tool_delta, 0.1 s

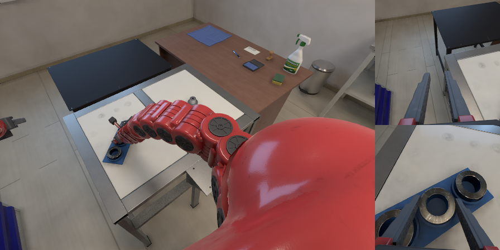R -340 758 542, -48 75 45, 68 0 73, 66. L -637 524 442, -35 62 70, 88 -3 47, 27. Camera 796, 0 77 63, 100 0 0

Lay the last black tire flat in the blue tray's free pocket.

R500500500500500500514 L500500500
